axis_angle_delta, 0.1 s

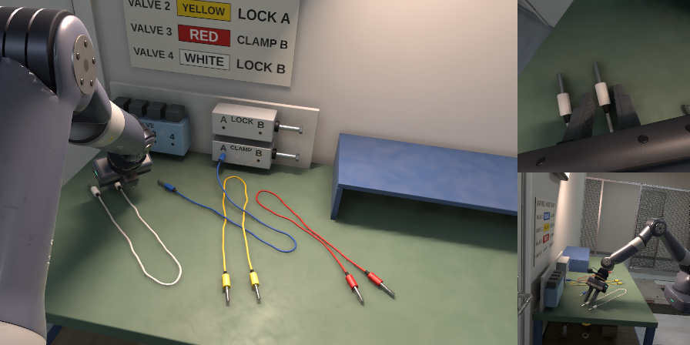R 685 216 17, 39 44 -81, 75 -66 0, 26. Base. Camera 33 -210 555, 82 13 -56, 19 -98 6

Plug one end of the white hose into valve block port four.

position: 0.0 0.1 0.0; rotation: 0.76 -0.65 -0.01 0.4; gripper: 0.0
base: 0.0 0.0 0.0
